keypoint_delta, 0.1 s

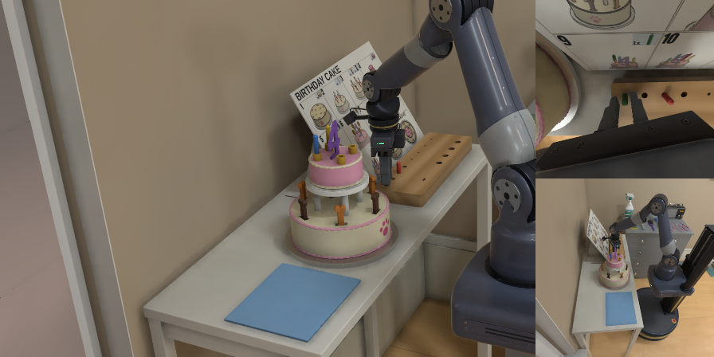R 187 846 1811, 0 100 0, 26 0 97, 22. Base. Camera 1740, -4 41 91, 99 11 0

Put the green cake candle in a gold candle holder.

R500504499503501516495501489
